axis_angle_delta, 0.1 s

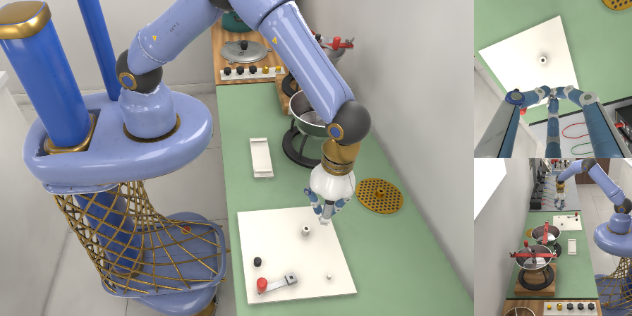R 464 -337 151, 2 -1 -100, 65 -76 2, 9, tips 0 -13 146, 9 6 145, -11 7 146. Base. Camera 234 -757 755, 6 71 -70, 100 -9 -1

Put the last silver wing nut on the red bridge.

position: 0.6 5.4 2.2; rotation: 0.00 0.02 1.00 22.0; gripper: 0.0; thumb: 0.0 1.3 -0.7; index: -0.8 -0.6 -0.5; middle: 1.2 -1.2 -0.9
base: 0.0 0.0 0.0
